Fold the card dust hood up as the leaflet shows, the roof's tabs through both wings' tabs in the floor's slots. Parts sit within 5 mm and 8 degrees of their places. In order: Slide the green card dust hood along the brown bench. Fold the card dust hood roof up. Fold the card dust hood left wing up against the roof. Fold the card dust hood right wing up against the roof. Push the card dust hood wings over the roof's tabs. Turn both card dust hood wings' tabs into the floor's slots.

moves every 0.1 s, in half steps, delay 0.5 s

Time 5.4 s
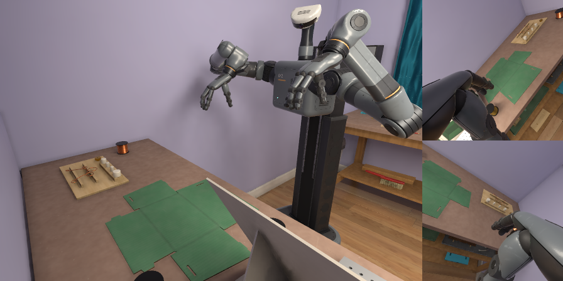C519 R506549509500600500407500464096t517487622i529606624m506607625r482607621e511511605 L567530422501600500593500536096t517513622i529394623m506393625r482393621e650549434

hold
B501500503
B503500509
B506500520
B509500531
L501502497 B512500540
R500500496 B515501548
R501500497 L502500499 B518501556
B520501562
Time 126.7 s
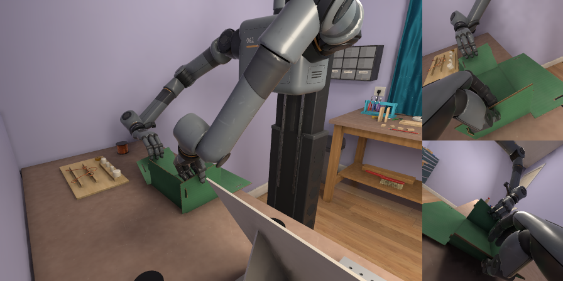C519 R445589466533586461550448430037t517521623i526574624m506576624r485576621e468521552 L489584412530594516564493423000t517462623i524448624m506448624r487448621e545475365

Rt501503500
R501500497t501502500i500499500r500498500
R501498497502498499500t501507499i500496499m500498499r501494500
R501496497504498500500t501512498i499493499m500497499
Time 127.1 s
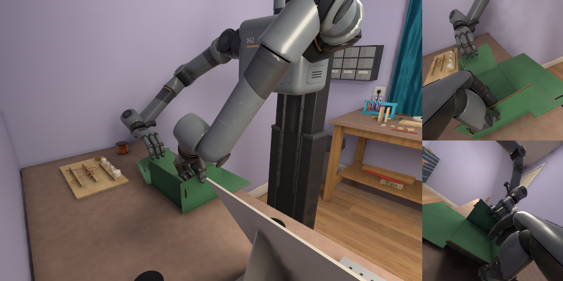C519 R446588465533586461550449430048t516512624i526577625m506577625r485577621e468520553 L489584412530594516564493423000t517462623i524448624m506448624r487448621e545475365

R502496495504496500500t501519497i499491498m500495499
R502494495505496497500t501514498 Lt506468484i499516492
R503494492505496497500t500510499i500494500m500495500r500498500
R503494492506496499500t499493502i500505502m500500501r500502500 L502504499501500497500
R504496491508494498500t499491502
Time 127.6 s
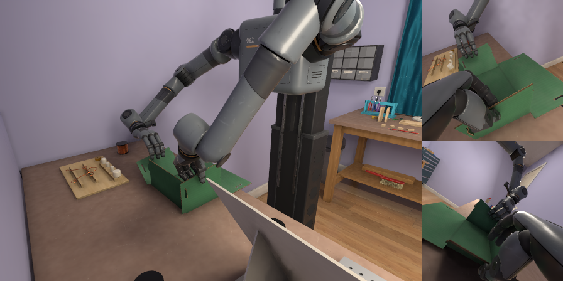C519 R446588465534586462550450430043t517515624i526574624m506576624r485573621e468520552 L489584412530594516564493423000t517462623i524448624m506448624r487448621e545475365

R503494492510494497500i500504501m500501501r500501500
R503494492509494495500t500497501
R504494491508494498500t500501500i500498500m500497500r500497500
R503494489508494498500t501507499i500497499m500499499r501494500 L502504499
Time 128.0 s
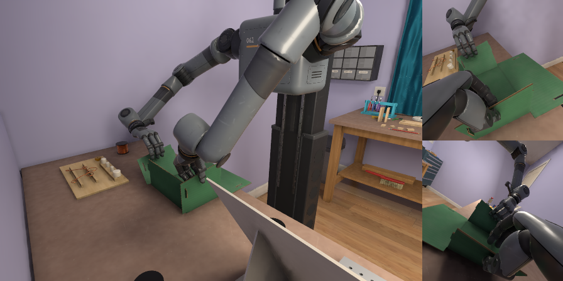C519 R446587464535587466551452429023t518529622i525566623m506571624r485571621e466519551 L489584412530594516564493423000t517462623i524448624m506448624r487448621e545475365

R503494489510494497500t501513498i500495499m500498499
R503496489509494495500t502519496i499492498m500497499
R503496489507494496500t502520495i499491498m500496499
R503496489508494498500t502521493i499490497m500495499
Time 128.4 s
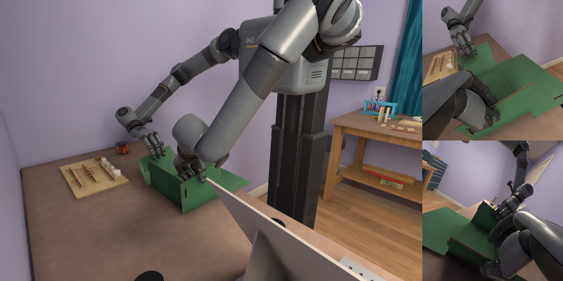C519 R447586463539588474554455428036t516518624i526571625m506572625r485572621e464518548 L489584412531594517563492423000t517462623i524448624m506448624r487448621e545475366

R503496489510494497500t501511496i500495498m500498499
R503496489510494497500t501506498i500496499m500496499r500496500
R502496490508494498500t501506498i500495499m500496499r500495500
R503498492508494498500t501506499m500496500
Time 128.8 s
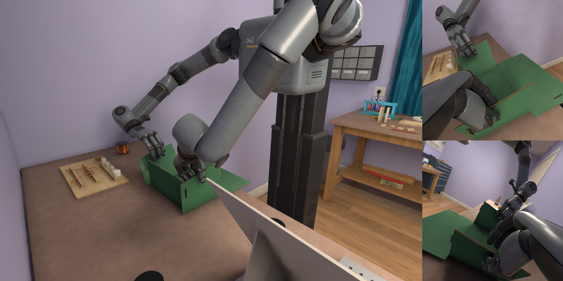C519 R448585461542589482556459428018t517531622i525564623m506569624r486566621e462517545 L489584412531594517564492423000t517462623i524448624m506448624r487448621e545475366

R501498493505496497500t501507498i500495499m500497500r500497500
R500500496505496497500i500494499m500497500r500497500
R499502498505496497500t500504499i500495499m500498500r500497500
R499502498506496499500t500502500m500499501r500497500
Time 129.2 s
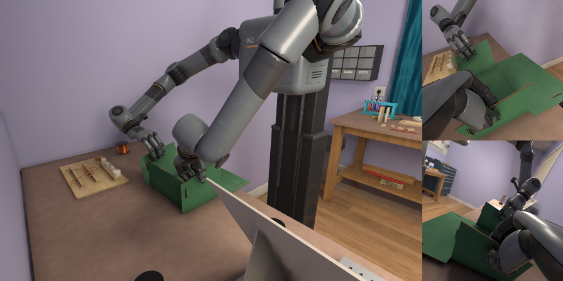C519 R449584459544589489558462428003t518542619i525559622m506565623r486565621e460517541 L489584412531594517564492423000t517462623i524448624m506448624r487448621e545475366

R497502499t500501501i500497500
R497502499502498499500t500499501i500498500m500501501r500498500
Rt500498501i500500501r500498500
Rt500498501r500498500
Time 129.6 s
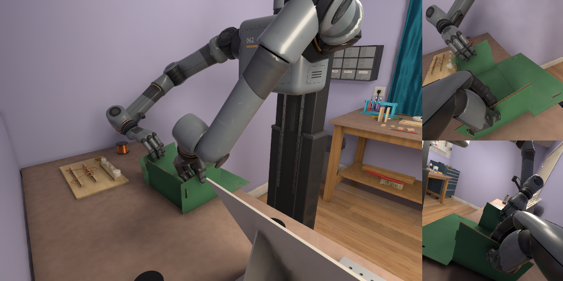C519 R449584458546589495560465429000t518543619i525558623m506560622r486560621e458517537 L489584412531594517564492423000t517462623i524448624m506448624r487448620e545475366

Rt500501500i500499500m500499500r500498500
R502500499t501512496i499492497m500496499
Rt503524489i499486494m500493498
Rt504528486i499484493m500492497r501494497
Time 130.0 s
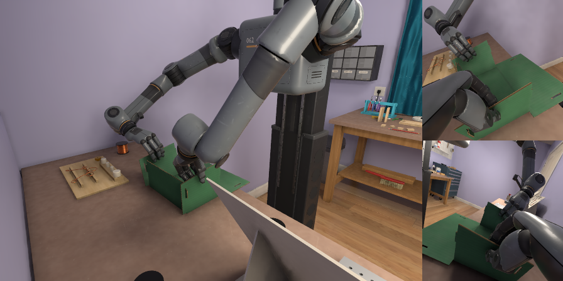C519 R448584458546589498561466429001t518541621i524557623m506560623r486558621e458517535 L489584412531594517564492423000t517461623i524448624m506448624r487449620e545475366

R500500500t504527486i499483492m500493497r501493497
Ri499482492m500493497
Rt504527486m500493497
hold
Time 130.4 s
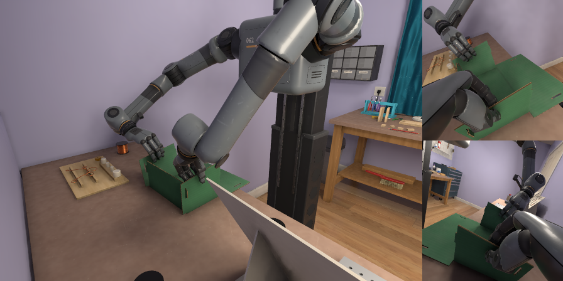C519 R449584458547588498562466429000t517541621i524556623m506558623r487556622e458517535 L489584412531594517564492423000t517461623i524448624m506448624r487449620e545475366

hold
R501500497502500504500
R503500496505500504500
R504500495506500504500
R504500495507500505500
R504498494506500508500
R505498493509498509500
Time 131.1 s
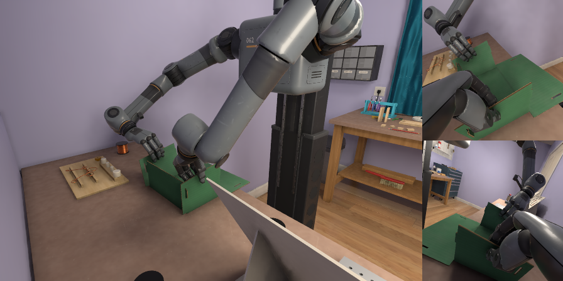C519 R449584458547588498562466429000t517542621i524555623m506556623r487556621e458517535 L489584412531594517564492423000t517461623i524448624m506448624r487449620e545475366

R506498495509498509500
R506500495508498507500
R506500495508500507500
R506500495509500509500
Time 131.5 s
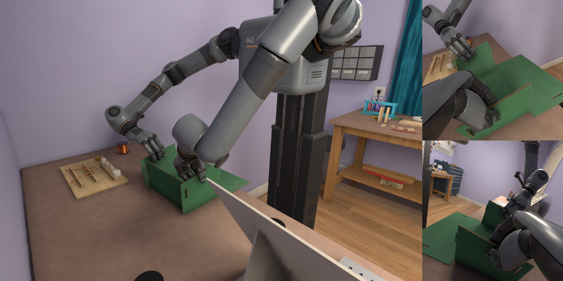C519 R449584458544590502563471428000t517542621i524555623m506556623r487556621e457516535 L489584412531594517564492423000t517461623i524448624m506448624r487449620e545475366

R504500495508498507500
R502500495507498505500
R504500494507500505500
R504502495505500504500t505528485
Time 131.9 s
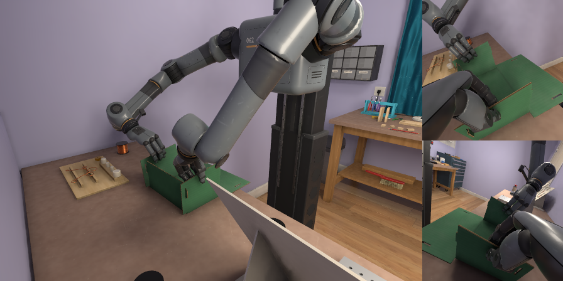C519 R450584457538592508566479428000t517542621i524555623m506556623r487556621e456514535 L489584412531594517564492423000t517461623i524448624m506448624r487449620e545475366

R504502498504500503500
hold
R500502500
hold
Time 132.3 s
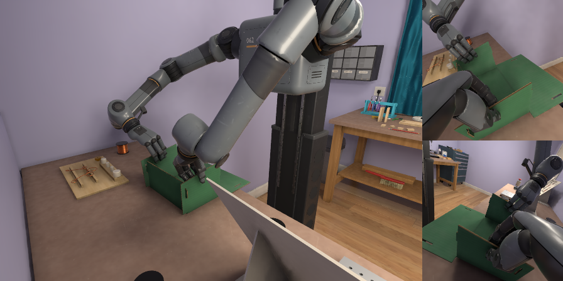C519 R451584456534593514567486427000t517542621i524555623m506556623r487555621e455512534 L489584412531594517564492423000t517461623i524448624m506448624r487449620e545475366

hold
R502502499501500502500
R504502495504500503500
R504502495505500504500
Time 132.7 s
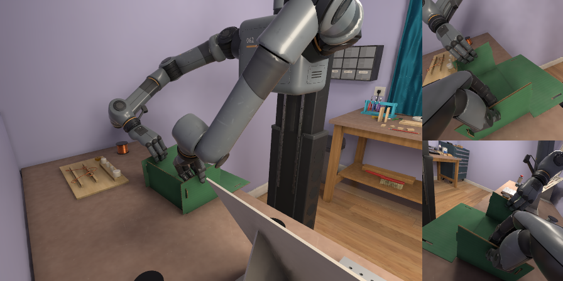C519 R451584455531594516568490427000t517542621i524555623m506556623r487555621e455511533 L489584412531594517564492423000t517461623i524448624m506448624r487449620e545475366

R505502497505500504500
R504502495504500503500
R506504495504500503500
R506504495505500504500 Lt506467483i499516492
R506504495506500504500
R506504495505502502500
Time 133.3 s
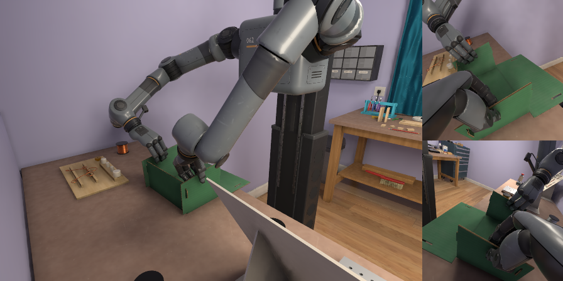C519 R452584455530594518568492427000t517542621i524555623m506556623r487555621e454511533 L489584412531594517564492423000t517461623i524448624m506448624r487449620e545475366

R506504495504500503500 L502504499
hold
R504504495501500502500
hold
